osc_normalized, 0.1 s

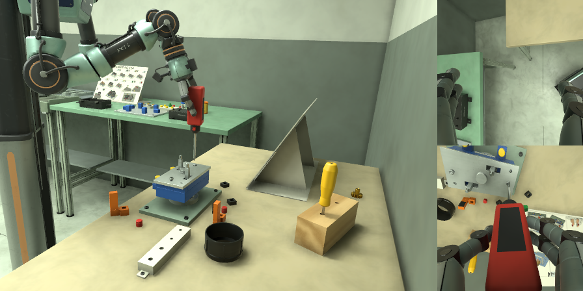R 423 -282 264, 35 -11 -93, 37 93 3, 35, tips 0 -26 144, 12 27 146, -12 27 146. L 462 260 340, 47 0 -88, -62 -71 -33, 126, tips 0 75 145, 12 -74 147, -12 -74 147. Base. Camera 252 -1154 418, 26 92 -28, 96 -26 5

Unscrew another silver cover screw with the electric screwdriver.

[0.000, 0.000, 0.000, 0.000, 0.000, 0.000, 0.67, 0.000, 0.000, 0.000, 0.000, 0.000, 0.000, 0.000, 0.000, 0.000, 0.000, 0.000, 0.000, 0.000, 0.000, 0.000, -1.00, 0.000, 0.000, 0.000, 0.000, 0.000, 0.000, 0.000, 0.000, 0.000, 0.000, 0.000, 0.000]
